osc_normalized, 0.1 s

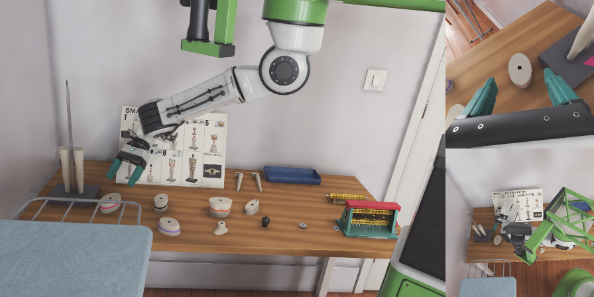R 842 48 85, -12 75 -65, 99 16 0, 81. Base. Camera -2 776 683, 48 -79 -38, -82 -56 10

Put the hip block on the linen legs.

[-0.008, 0.049, -0.065, 0.000, -0.001, 0.015, -0.73, 0.000, 0.000, 0.000]
